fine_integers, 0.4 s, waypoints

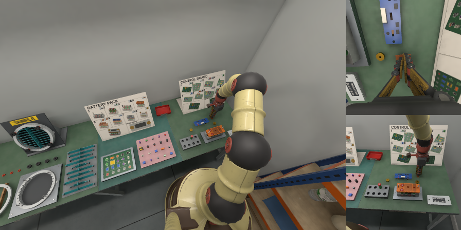R 638 -187 25, 0 0 -100, 96 28 0, 1. Base. Camera 51 185 941, 55 -3 -83, -5 -100 0
63787,-18722,2527,-18880,-25064,25,102,0,0,0

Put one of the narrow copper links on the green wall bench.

63705,-18683,2303,-18881,-25043,57,0,44,27,0
